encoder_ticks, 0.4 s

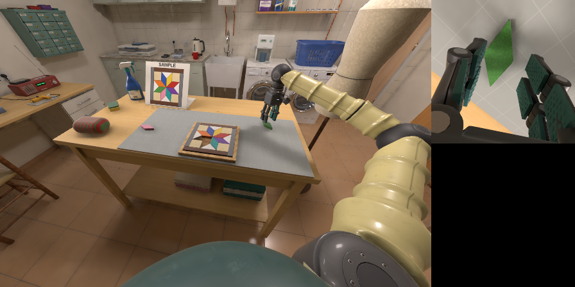R joints 92 77 100 97 -88 -101 22, 678 -585 932, 0 1 -100, 3 100 1, 47. Torso joints 506. Base. Head -22 41. Camera 128 -34 1362, 70 -28 -66, -38 -93 0
3091,2919,3188,3154,1050,893,2304,47,506,0,0,2048,1795,2518

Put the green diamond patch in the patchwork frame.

3086,2922,3179,3150,1042,905,2288,47,506,0,0,2048,1796,2518
